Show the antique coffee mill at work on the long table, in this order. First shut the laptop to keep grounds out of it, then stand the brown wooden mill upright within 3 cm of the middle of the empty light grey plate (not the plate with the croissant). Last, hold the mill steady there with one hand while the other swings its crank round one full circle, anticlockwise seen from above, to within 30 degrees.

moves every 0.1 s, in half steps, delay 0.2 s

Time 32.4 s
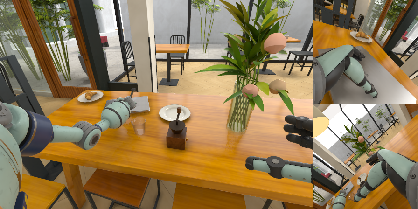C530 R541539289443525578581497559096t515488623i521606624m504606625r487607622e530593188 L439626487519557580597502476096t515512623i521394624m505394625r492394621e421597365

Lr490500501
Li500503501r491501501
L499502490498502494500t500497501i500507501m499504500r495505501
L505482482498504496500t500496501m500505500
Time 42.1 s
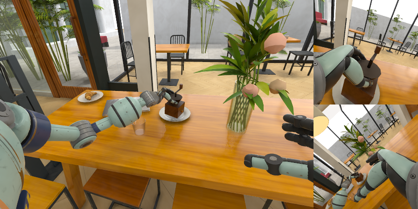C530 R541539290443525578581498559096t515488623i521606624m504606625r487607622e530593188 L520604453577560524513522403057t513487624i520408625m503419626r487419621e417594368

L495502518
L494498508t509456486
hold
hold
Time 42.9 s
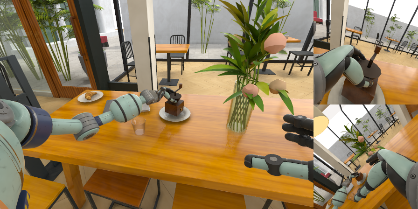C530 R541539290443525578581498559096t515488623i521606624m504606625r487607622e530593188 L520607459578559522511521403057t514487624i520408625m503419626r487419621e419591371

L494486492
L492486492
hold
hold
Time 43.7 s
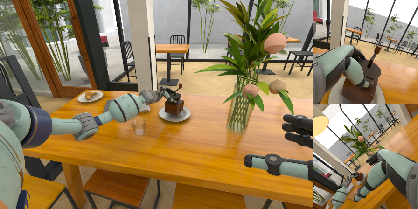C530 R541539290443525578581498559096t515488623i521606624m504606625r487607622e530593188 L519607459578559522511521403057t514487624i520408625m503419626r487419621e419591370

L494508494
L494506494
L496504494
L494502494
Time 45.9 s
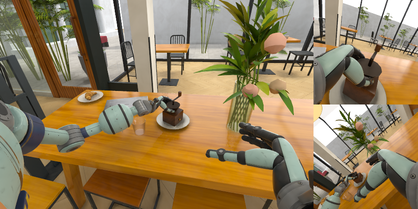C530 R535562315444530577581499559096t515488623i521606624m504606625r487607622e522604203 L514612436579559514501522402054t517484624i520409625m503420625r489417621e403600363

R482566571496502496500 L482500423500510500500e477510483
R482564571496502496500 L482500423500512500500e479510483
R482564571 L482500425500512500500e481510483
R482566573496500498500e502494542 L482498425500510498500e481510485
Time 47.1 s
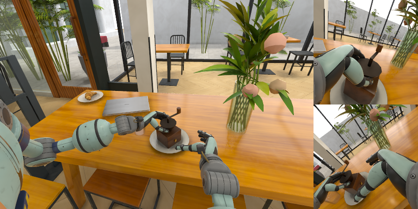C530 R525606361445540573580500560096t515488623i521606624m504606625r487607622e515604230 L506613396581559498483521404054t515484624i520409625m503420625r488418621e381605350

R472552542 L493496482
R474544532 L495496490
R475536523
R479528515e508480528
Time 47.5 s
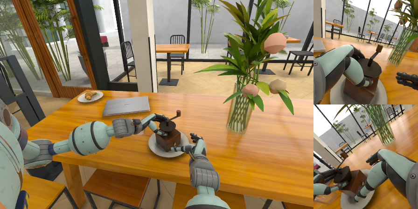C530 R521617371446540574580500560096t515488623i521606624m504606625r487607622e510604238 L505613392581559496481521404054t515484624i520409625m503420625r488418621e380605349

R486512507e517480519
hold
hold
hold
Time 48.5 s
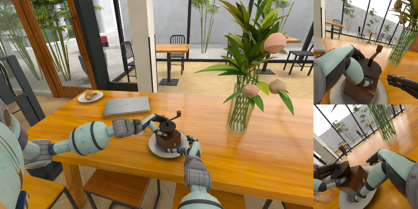C530 R519622373446540574581500559096t515488623i521606624m504606625r487607622e509604241 L505613392580559496480521404054t515484624i520409625m503420625r488418621e380605349

Li503527499m502514496r496502501
hold
L496492498500500500500
hold
hold
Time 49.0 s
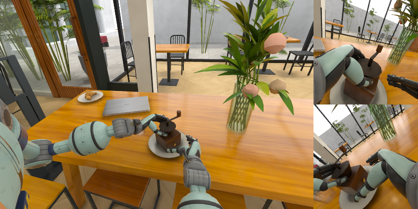C530 R518621373446540574581500559096t515488623i521606624m504606625r487607622e509604240 L505613392580559496480520404054t514484624i520409625m504420625r488418621e380605350

hold
R487500511e513476525 L496494498t503465490i501523499m501512497r497502500
R480506527498500500500e512468541 L498498498t501485498i501509501m501505499r498501500
R474506534e511464547 Lt500501500i500500501m500499500r500499500
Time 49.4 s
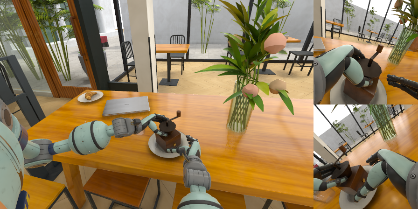C530 R518621373446540574581500559096t515488623i521606624m504606625r487607622e509603241 L505613392580559496480520404054t514484624i521409625m504420625r488418622e380605350

R476508527e511466543 Li500499500
R477502521e508468538 Lm500499500r500498500
R479502515e506472532 Lt499500500i501501500r500498500
R481500511e506476528 Lt500502500i501500501m500498500r500497500
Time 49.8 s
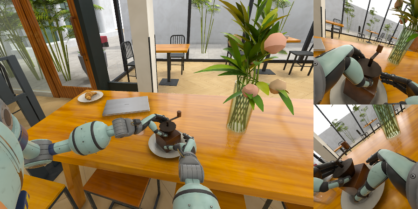C530 R515624380446541574581500559096t515488623i521606624m504606625r487607622e509599248 L505613392580559496480520404059t514486624i520406625m503418625r488417621e380605350

R484500507e507478524 Lt500506500i501497501m501495500r500494500
Lt501510500i501495501m501491500r500491500
R488496497 Lt501512500i501494500m501488499r499490500
Lt501512500i501493498m501485499r499489500
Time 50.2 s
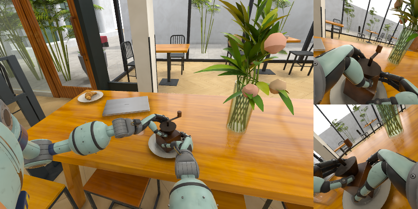C530 R513624383446541574581500559096t515488623i521607624m504606625r487607622e508598251 L505613392580559496480520404067t514490624i520401625m503413626r488412621e380605350

Li500496498m500494499r499494500
Ri500498501 Li500498499m499500500r500498500
Lt500501500m500504500r500501500
L496500500i500498499r500502500
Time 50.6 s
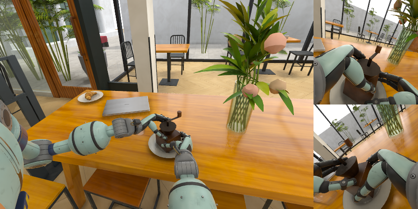C530 R513624383446541574581500559096t515488623i521607624m504606625r487607622e508598250 L505613392580559496480521404089t515503624i521397625m504400625r487401622e380605350

Ri501497501 L498502502502500500500t500499500i500497499
hold
Li500496498
hold
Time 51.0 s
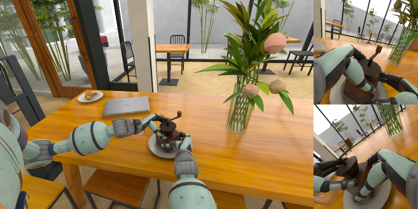C530 R513624383446541574581501559096t515488623i521606624m504606625r487607622e508598250 L505613392580559497480521404087t515503624i521397625m504404625r487403622e380605350

L496498498i500499499
Rt500502501i500495502m500498500r500498500 L492496498t500504500i500497499m500497500r500497500
Rt500504501m500495500r500495500 L478486499t500507500m500493501r500493500
Rt500505501i500496501 L462470502498498498500t500509499i500495499m500490501r500493500
Rt500506501i500499500m500495500r500495500 L452452505496494498500i500498499m500493500r500493500
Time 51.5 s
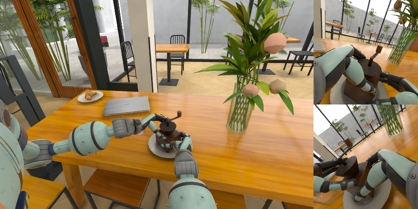C530 R513624383446541574581501559096t515489623i521606624m504604625r488604622e508598250 L504612392580559497480521404093t515506624i521396625m504401625r487400622e378604350

Rt500505501m500495500r500495500 L458440506492490498500
Ri500501500m500499500r500495500 L484434507486484499500r500498500e530492528
Rt500502500r500501500 L513438509480478497500e570508530
Rt500503501i500491502m500498500r500499500 L527444510480474497500e592518529
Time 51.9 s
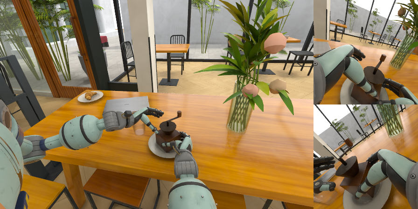C530 R512624383446541574581500559094t515495624i521606624m504601625r487600621e508598251 L497601394581558499487516402096t515512623i521394624m504394625r487393622e374601352

Rt500511503i500484504m500495501r500498500 L529450508480476497500e598518524
Rt500520504i500482504m500492501r500496501 L533462512486484499500
Rt500520503i500486503r500496501 L539472516490490499500
Rm500492500r500496501 L539488516
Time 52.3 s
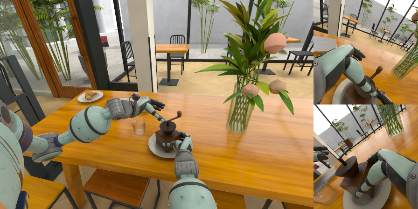C530 R513624383446541574581500559088t515497626i521602625m504600626r487599621e508598251 L503591396582557504503502400096t515512623i521394624m504394625r487393622e390603356

L533494512
L516498505
hold
hold
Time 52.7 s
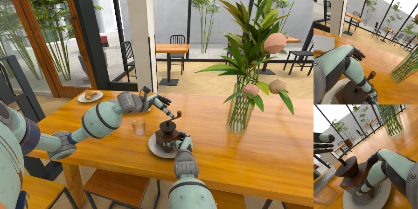C530 R513624383447541574581500559086t515499626i521601625m504599625r487598622e508598251 L510590399582557504505500400096t515512623i521394624m504394625r487393622e399604358

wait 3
Li499500500m500505500r500501500
Li497500500m500529496r500519501
Li495500500m501554477r501549490
Li495501500m501553460r502563461
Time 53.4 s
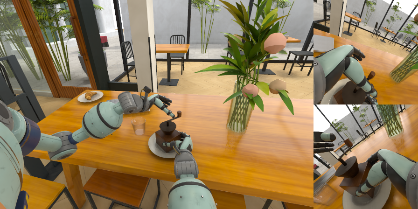C530 R513624383447541574581500558086t515499626i521601625m504599625r487598622e508598251 L510590399582557504505500400096t515512623i520394624m504403625r487398622e399604358

Li497501500m501532455r502544449
Lm501511472r502517461
Lr501502480
Lm500500496r500500492
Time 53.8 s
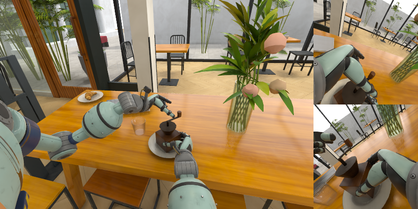C530 R513624383447541574581500558086t515499626i521601625m504599625r487598622e508598251 L510590399582557504505500400072t515512623i515395624m506456578r490460574e399604358

Lm500500498r500500495
hold
hold
L510516501t501498501i500508502
Rt499516501r501496500 L526532502500498502500t501495502i500511502
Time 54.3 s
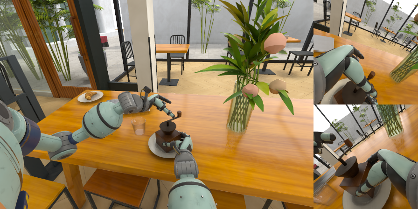C530 R513624383447541574581500558086t515499626i521601625m504599625r487598622e508598251 L510590399582557504505500400072t515512623i515395624m506456574r490460566e399604358

L534534502t500492501i499513501
L534522500t500490501i500511500
L530514500t500489500i500510500e542502502
Rr500495501 L524506499t500489500i500510500
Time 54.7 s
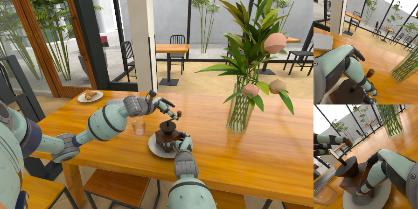C530 R513624383447541574581500558085t515500626i521601625m504599625r488598622e508598251 L516595400581558505506500400058t515505625i515408626m506456574r490460566e404606356

L518504499t500489500i500511500
L514502499t500489500i500511500
Lt500489500i500511500
L500498498t500490500i500511500
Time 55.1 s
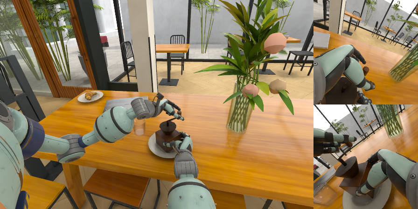C530 R513624383447541574581500558085t515500626i521601625m504599625r487597622e507599251 L521597400582558505506500400038t515492625i515421626m506456574r490460566e408606356

Lt500491500i500511500
Lt500491500i501512500
Lt500490500i500506500
Lt500489500i501506500
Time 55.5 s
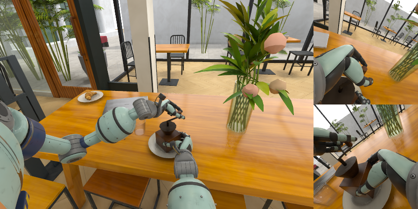C530 R513624383447541574581500558085t515500626i521601625m504599625r487597622e507599251 L522598400582558505506500400020t515480625i515434626m506457574r490460566e409606356

Lt500488500i500504500
Lt500497499i501506499
Lt501492497i502513496m500500498r500500498
Lt501487495i503519493m500500497r500500497
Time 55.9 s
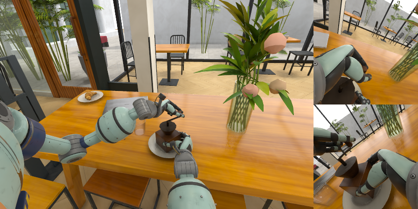C530 R513624383447541574581500558085t515500626i521601625m504599625r487597622e507599251 L522598400582558505506500400003t515467625i516441626m506457574r490460566e409606356

Lt501484494i503519492m500500497r500500497
Lt501485494i503517492m500500497r500500497
Rt499516502i499490502r501496500 Lt501486495i502515494m500500497
L490498503500502500500t500495498i501506498m500500499r500500499
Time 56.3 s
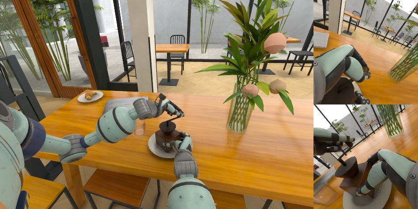C530 R513624383447541574581500558085t514499626i521600626m504598625r487597622e507599251 L523598401582558505506500400000t516463623i518449624m506457571r490460563e409606356

L484496509t500501501i500499501m500500502r500500502
L477496517t499502500i499498500r500500502
L469498524t499501500
L457498526
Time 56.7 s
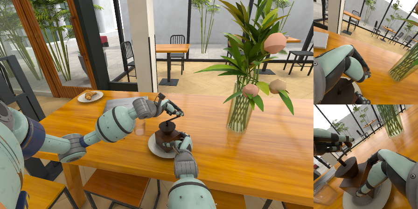C530 R513624383447541574581500559086t514498626i521600626m504598625r488596622e508598251 L521597402582558504505500400000t517465623i517448625m506457571r490460563e407605357

L447498527
Rt500516502r500496501 L439498520i500504499e457486511
L434498508e450486507
L432498496t500498500i501506498
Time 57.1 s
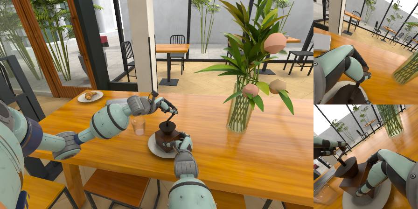C530 R513624383446541574581500559086t515498626i521600626m504598625r488596622e508598251 L513597408582558504505500400001t516466623i517444625m506456572r490460563e398603359

L435498484i501507498
L440498473i501505498
L448498463t500498500i500503499
L455500455i500501500e473506482
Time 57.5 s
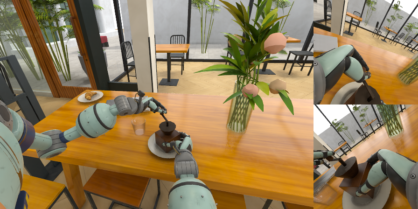C530 R513624383446541574581500559086t515498626i521600626m504598625r487596622e508598251 L500597406582557504505500400000t516464623i517449624m506456572r490460563e384601357

L463500448i500498500e481508481
L475498443t499497499i500498500e495514480
L486498439t499496498i500499500e509518479
L498498438500500498500t499495498e523522483
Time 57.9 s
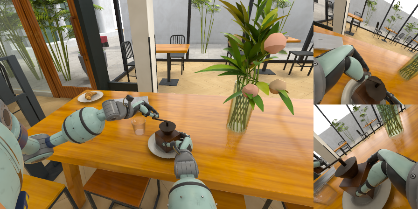C530 R513624383447541574581500559086t515498626i521600626m504598625r487596622e508598251 L492597396582558504505500400000t517466624i517448624m506456572r490460563e377603351

L510498437e535526486
L523498443t498495499i500504499
L533496448
L542496456i500506498
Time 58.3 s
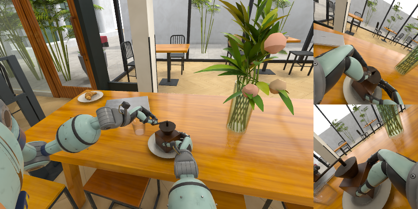C530 R513624383447541574581500559086t515498626i521600626m504598626r487596622e508598250 L494597384582557505505500400000t517464623i517444625m506456572r490460563e380608346

L548498465
L555498475t499499499i501507498e582516505
L559498487i501507498e583510509
L560498499t500501500i501506498e583504511
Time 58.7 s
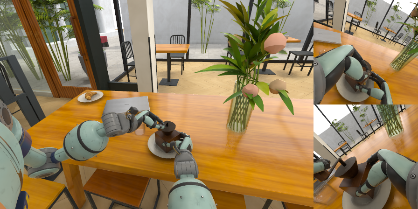C530 R513624383446541574581500559086t515498626i521600626m504598625r488595622e508598250 L503597377582557505506500400000t516460622i516445625m506456572r490460563e393612344

L559498511t501501501
L555500523
L548500535
L539500544i501502499
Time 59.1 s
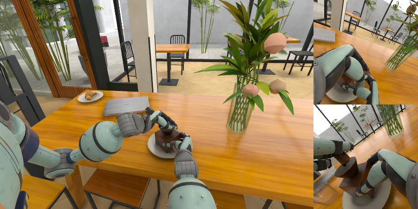C530 R513624383446541574581500559086t515498626i520600626m504598626r488595622e508598250 L516597377582557504505500400000t516462623i517449623m506457571r490460563e406613346

Rt500516502i500491502m500493501r500498500 L529498552
L517498557i500499500e528478532
L506498562i500498501
L491498559t499497499
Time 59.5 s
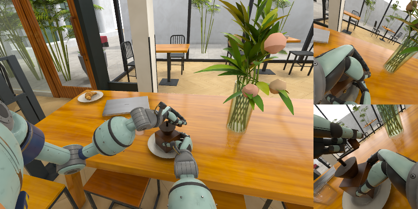C530 R513624383446541574581500559086t515499626i520600626m504599626r487594622e508598251 L524597387582557504505500400000t517464624i518450623m506456571r490460563e412610350

L483498549t499497499
L482498533i499500500
L483498523t498496498
L487498513
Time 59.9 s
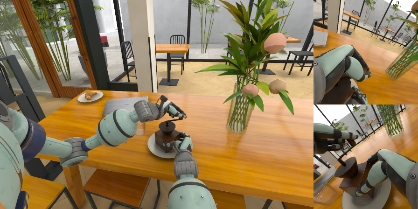C530 R513624383446541574581500559086t515499626i521600626m504599626r487594622e508598250 L523597398582557504505500400000t517463624i517447624m506456572r490460563e410607354

hold
Li501503499
L494498498
Rt500514501i501492501 Lt498496499i501504499
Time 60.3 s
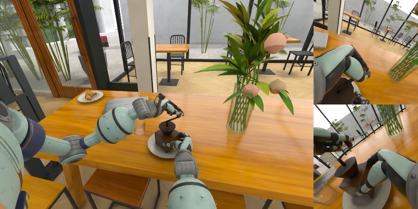C530 R513624383446541574581500559086t515499626i521600626m504599626r487594622e508598250 L522597401582557504505500400000t516462623i516446625m506456572r490460563e409607355

Rt500506501i500497501m500497500 L494480498t498499499i500501499
Rt500499500i500501500m500501500r500501500 L492456498502502500500t498505500i500494499
L472448494508508502500t498512500i499485499m500500501r500500502
Ri499500500m500501500 L443464487514518503500t500517502i499481501m500500502e446476529
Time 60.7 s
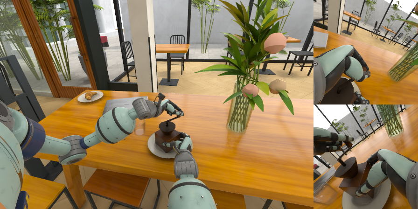C530 R513624383447541574581500559086t515498626i521601626m504599626r487594622e508598250 L522595401582557504505500400000t515462622i517446624m506456572r490460563e410606356

R501494484t500501500i499500500m500501500r500502500 L421484483520524503500t501517502i499483502r500500502e405470526
R516488465t500499500i500501500m500502500r500503500e545482479 L411494483522526503500t501515501i499486501
R531476446t500497499i501502499m500503500r500504500e558484459 L413508479520524503500t501513501i499488501m500500501
R540462436t500495499i501503499m500504500r500506500 L419522477516520501500t500512500i499488500
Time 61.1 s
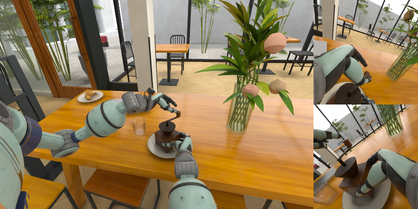C530 R514624381446541574581500559089t515497626i520602625m504601626r487595622e511599247 L510589398581558500492511401024t515480624i516426625m506456573r490460565e390600361

R540448436t500495498m500504499r500508500 L429536480510512501500t500512500i500489500
R537436442t500495499r500508499 L439544485t500511500i500489500
R527438452t500496499 L453544489t500511500i500489500
R522446459t500497499 L463536490t500511500i500489500
